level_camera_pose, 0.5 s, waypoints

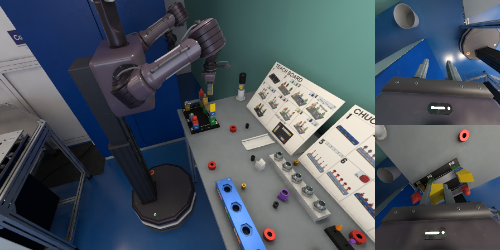R 72 521 855, 0 100 0, -19 0 -98, 27. L -159 565 1327, -1 100 0, -22 0 -98, 46. Base. Camera 707, -7 66 75, 99 11 0
R518630464500600500481500402027 L460641582499600500478500402046 B500500500

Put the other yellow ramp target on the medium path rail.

R498633474499600500428499430000
